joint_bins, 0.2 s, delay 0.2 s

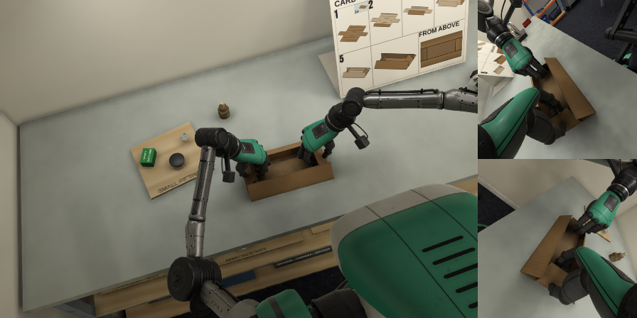R joints 109 45 -114 98 118 -47 -42, 492 -98 17, -3 -9 -100, 15 98 -10, 25, tips 15 27 124, 23 68 124, 6 68 124, -10 42 58, -22 41 53. L joints 62 27 -43 82 80 -94 -58, 523 95 29, 2 11 -99, 16 98 11, 22, tips 14 -28 124, 24 -65 126, 7 -65 125, -10 -40 66, -21 -39 60. Torso joints 230. Base. Camera -3 251 1082, 48 -12 -87, -39 -91 -10

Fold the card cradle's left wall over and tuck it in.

128 128 128 127 128 128 128 27 128 128 128 128 128 128 128 128 128 128 128 128 128 128 128 124 130 130 127 130 131 124 26 128 128 128 128 128 128 128 128 128 128 128 128 128 128 128 128 128 128 128
